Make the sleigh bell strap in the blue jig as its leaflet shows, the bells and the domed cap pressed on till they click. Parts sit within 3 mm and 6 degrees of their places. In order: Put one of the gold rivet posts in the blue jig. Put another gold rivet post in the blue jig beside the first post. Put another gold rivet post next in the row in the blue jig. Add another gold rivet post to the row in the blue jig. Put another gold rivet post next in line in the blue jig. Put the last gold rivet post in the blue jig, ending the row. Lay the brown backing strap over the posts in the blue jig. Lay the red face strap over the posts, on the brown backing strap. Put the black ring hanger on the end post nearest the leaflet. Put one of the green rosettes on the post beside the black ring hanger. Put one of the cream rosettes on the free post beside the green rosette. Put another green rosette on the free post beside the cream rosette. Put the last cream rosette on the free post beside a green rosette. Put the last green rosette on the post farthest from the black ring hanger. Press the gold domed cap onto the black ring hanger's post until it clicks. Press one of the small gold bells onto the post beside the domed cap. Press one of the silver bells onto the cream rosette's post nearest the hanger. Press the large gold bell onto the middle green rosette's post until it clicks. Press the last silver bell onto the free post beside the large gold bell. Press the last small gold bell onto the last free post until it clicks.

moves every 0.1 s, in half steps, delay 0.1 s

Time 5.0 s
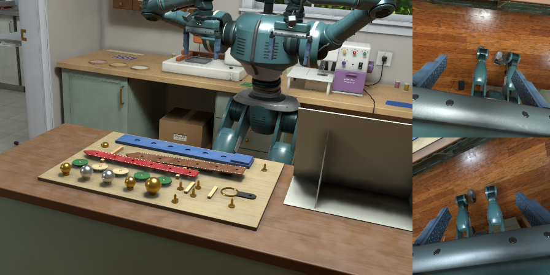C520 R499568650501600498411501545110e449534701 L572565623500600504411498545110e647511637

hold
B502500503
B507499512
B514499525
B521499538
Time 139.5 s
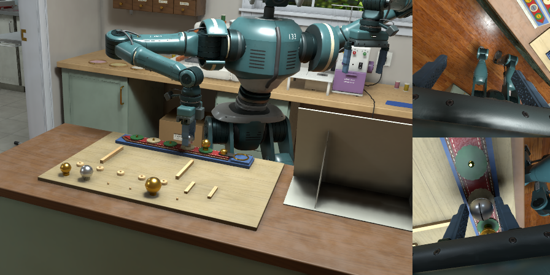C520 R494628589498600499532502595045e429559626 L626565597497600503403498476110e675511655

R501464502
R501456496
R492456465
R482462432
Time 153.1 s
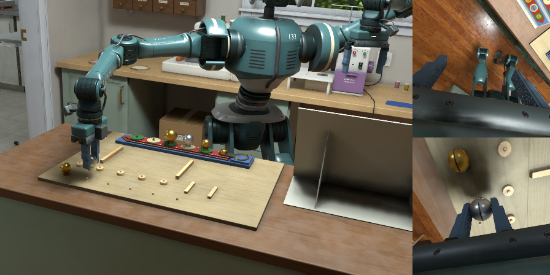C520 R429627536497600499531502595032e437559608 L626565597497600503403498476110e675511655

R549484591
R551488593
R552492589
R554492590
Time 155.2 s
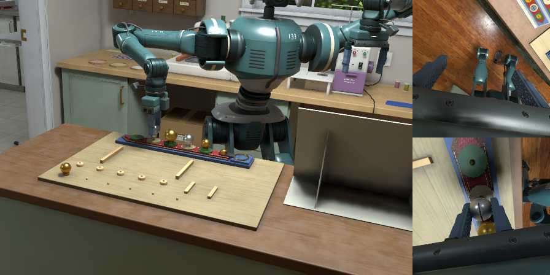C520 R465625599498600499531502595032e428557663 L627565597497600503403498476110e675511655

R498516500
R500518500
R500516500
R500510500
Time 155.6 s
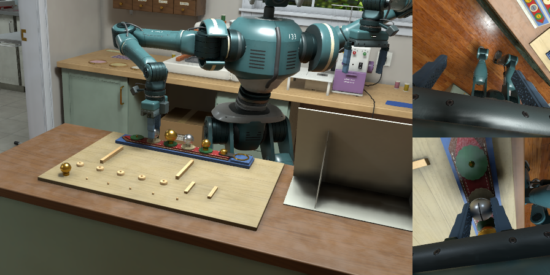C520 R465628599498600499532502595032e428557663 L627565597497600503403498476110e675511655

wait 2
R500504500
R500500500
R500496500
R500492500
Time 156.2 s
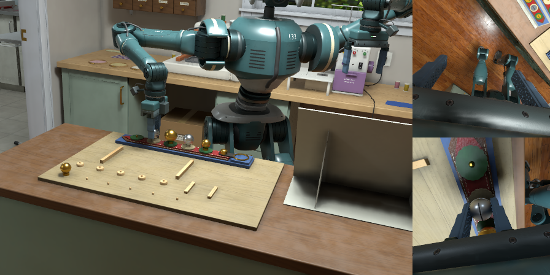C520 R465628599498600499532502595032e428556662 L627565597497600503403498476110e675511655

R500492500
hold
hold
hold
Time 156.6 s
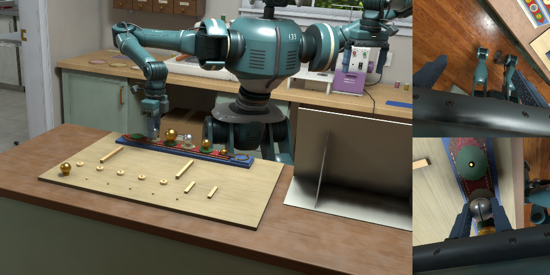C520 R465627599498600499531502595032e428556663 L626565597497600503403498476110e675511655

R500504500
R500508500
R500508500
R500502500502500500514
R500502500502500500511
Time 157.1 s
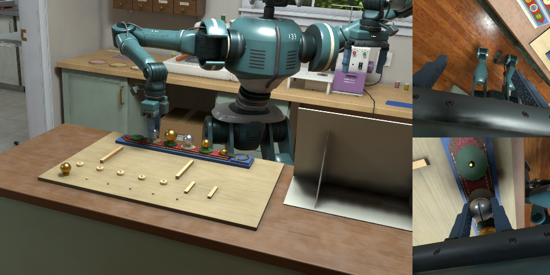C520 R465628599498600499531502595032e428556662 L627565597497600503403498476110e675511655

R500502500500500500500
hold
R500498502
R500486500
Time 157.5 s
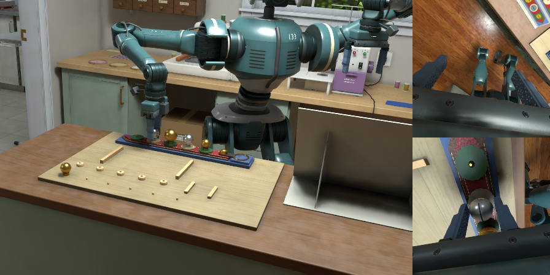C520 R465629599498600499531501595043e428556662 L627565597497600503403498476110e675511655

R500474498e500508508
R500460498
R497454495
R479458476
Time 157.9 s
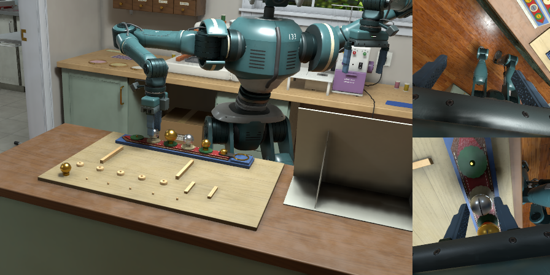C520 R465624599498600499531502595043e428557664 L627565597497600503403498476110e675511655

R458466452
R441478432
R433490423e492504449
R427500420e493504445
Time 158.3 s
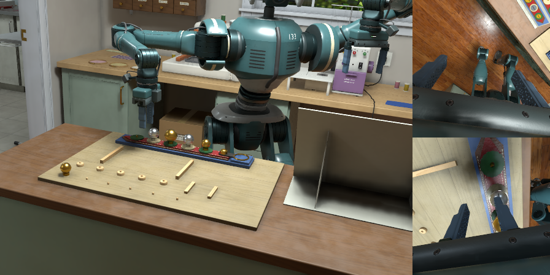C520 R457616590498600499532501595043e427557659 L627565597497600503403498476110e675511655

R426504418e497502439
R426504416e501500436
R428506416e504500433
R428506416e507500430
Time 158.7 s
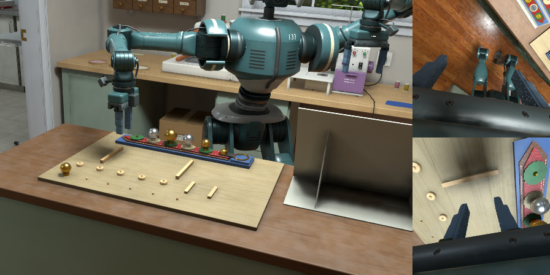C520 R442616573499600500532501595043e426558646 L626565597497600503403498476110e675511655

R426510416500502502500e509500424
R428514416
R430516419
R430520419
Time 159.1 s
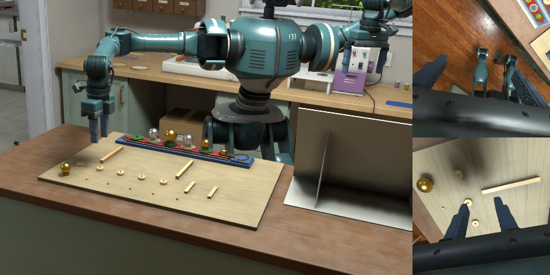C520 R427618556499600500532500595043e428558630 L626565597497600503403498476110e675511655

R431524421498500501500
R440528434
R455528450
R471524468
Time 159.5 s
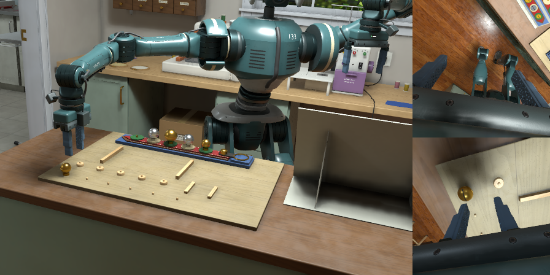C520 R413623540499600500533501595043e435559611 L626565597497600503403498476110e675511655

R484520482
R492512492
hold
hold
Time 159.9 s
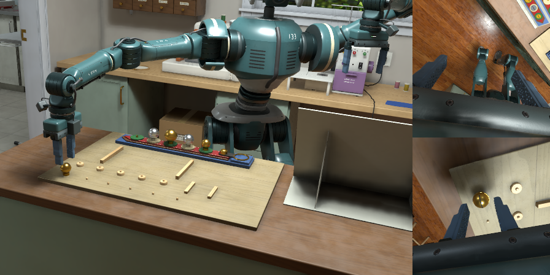C520 R409627536499600499532501595043e441561603 L627565597497600503403498476110e675511655

hold
R502510499
R503520497500498500500
R502528499
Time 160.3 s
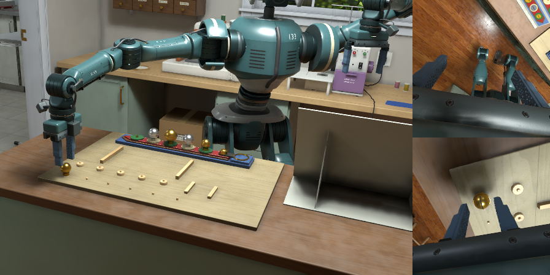C520 R410628535498600499532501595043e441562603 L627565597497600503403498476110e675511655

R500532500
R500528500
R500520500
R500510500
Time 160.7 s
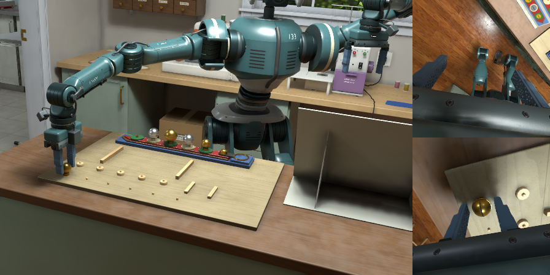C520 R410634535498600499532501595043e442564601 L626565597497600503403498476110e675511655

hold
R500500500
R500500500500500502460
R500500500500500500460
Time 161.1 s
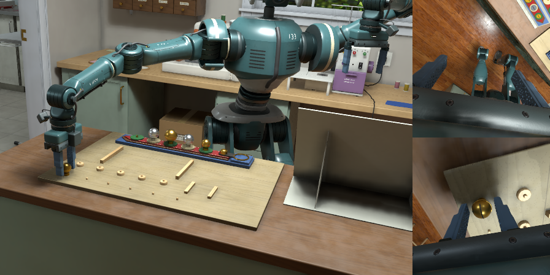C520 R410635535498600499532501595042e442565601 L626565597497600503403498476110e675511655

R500500500500500500462
hold
R500498500
R500488500
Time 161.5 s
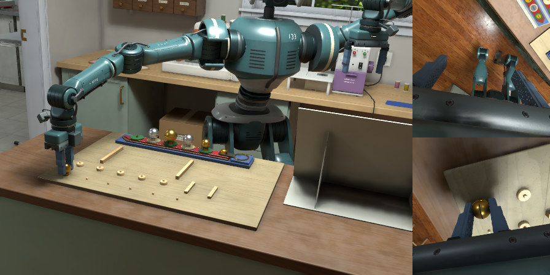C520 R410635535498600499531502595027e442565601 L626565597497600503403498476110e675511655

R501476502
R514468518
R525466539
R539470565
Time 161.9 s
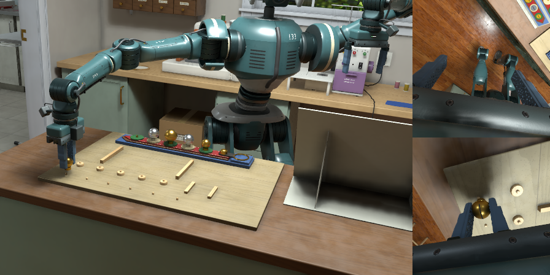C520 R412630538498600499531502595027e439562605 L627565597497600503403498476110e675511655

R550476581
R554482590
R553486594
R553488594
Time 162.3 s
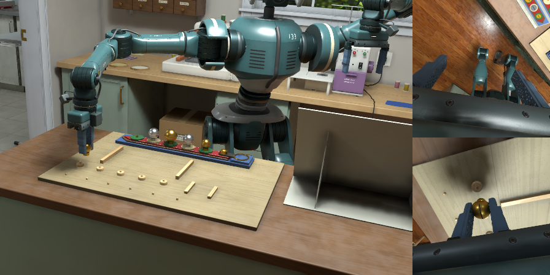C520 R422625554497600498531502595027e429558626 L627565597497600503403498476110e675511655

R551490591
R551492591
R552492589e498492584
R554496590e503492579
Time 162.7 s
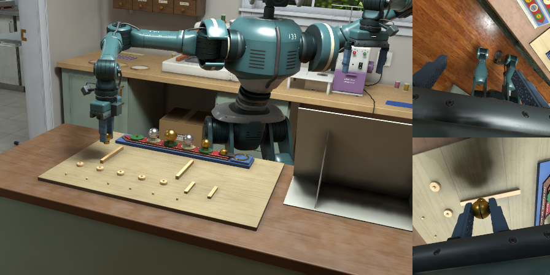C520 R432623573497600498531503595027e426555645 L627565597497600503403498476110e675511655

R552500589e507490578
R551504591e512488575
R550506589e516490578
R543508577
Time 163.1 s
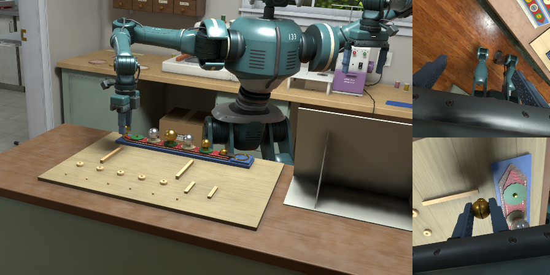C520 R444623592497600499531502595027e428553662 L627565597497600503403498476110e675511655

R533508560
R521510538
R513510522
R505508512
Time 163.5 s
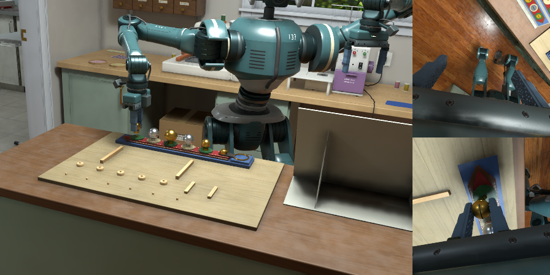C520 R450624603498600499531502595027e431551673 L627565597497600503403498476110e675511655

hold
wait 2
R498502500
R498508500
R498514500
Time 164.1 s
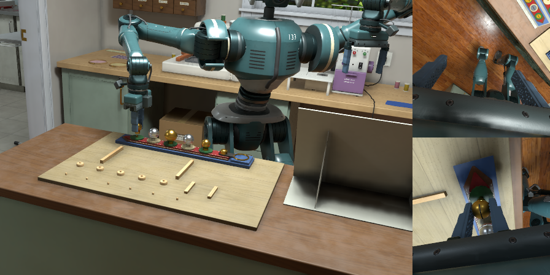C520 R450625604498600499532502595027e431550674 L627565597497600503403498476110e675511655

R500518500
R500518500
R500516500
R498510500
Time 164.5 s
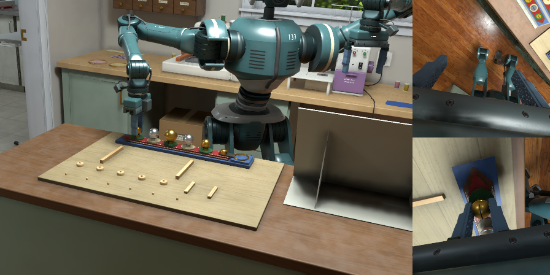C520 R450629604498600499531502595027e431550673 L626565597497600503403498476110e675511655

hold
hold
R498504500
R498500500
R500496500
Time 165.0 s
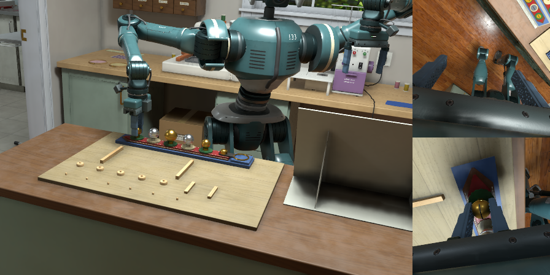C520 R450629604498600499531501595027e431550672 L627565597497600503403498476110e675511655

R500492500e501506502
R500492500
hold
hold
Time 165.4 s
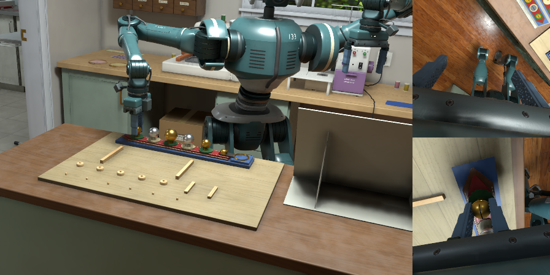C520 R450628604498600499531501595027e431551673 L626565597497600503403498476110e675511655

hold
R500502500
R500506500
hold
R500502500500500500514
R500500502500500500513
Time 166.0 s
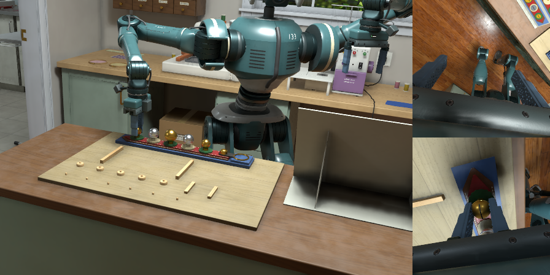C520 R450629604498600499531502595027e431551673 L626565597497600503403498476110e675511655

hold
hold
R500498500500500500540
R500488498500500500540
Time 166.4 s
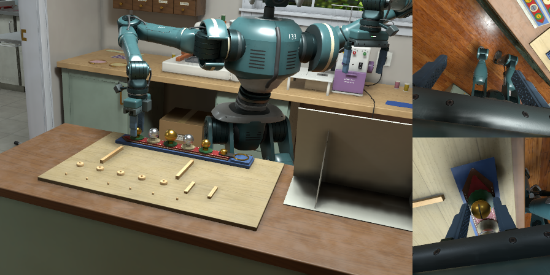C520 R450629604498600499531502595040e431551673 L627565597497600503403498476110e675511655

R500474498500500500540
R497452495500500500540
R494434492500500498540e504502509
R487418486500500498539e501506502
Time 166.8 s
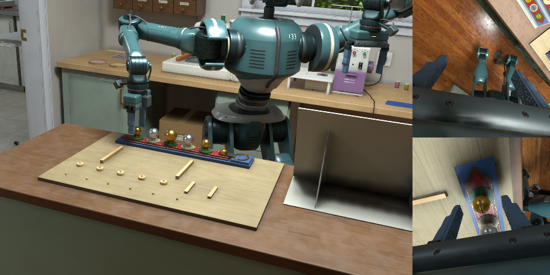C520 R449623603498600499532502595071e431550674 L627565597497600503403498476110e675511655

R482414483e499504496
R481424485
R484440488
R488458491
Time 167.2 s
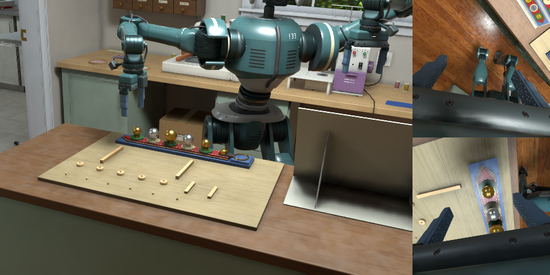C520 R446606600499600499532502595107e432551675 L627565597497600503403498476110e675511655

R491474494
R495488497
hold
hold
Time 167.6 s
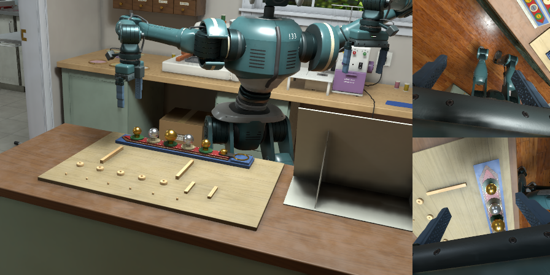C520 R444600599499600499532501595110e431550673 L627565597497600503403498476110e675511655

hold
hold
hold
hold
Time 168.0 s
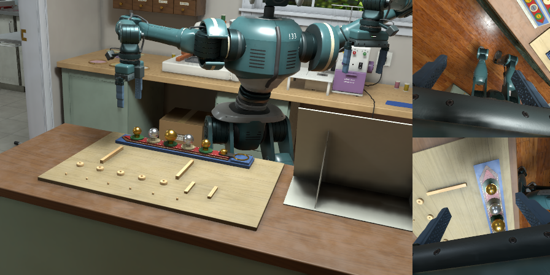C520 R444600599499600499532501595110e431550673 L627565597497600503403498476110e675511655

hold
hold
hold
hold
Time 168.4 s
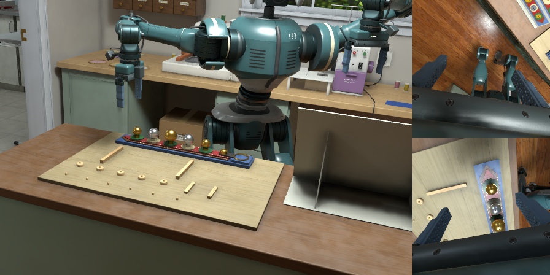C520 R444600599499600499532501595110e431550673 L627565597497600503403498476110e675511655

done
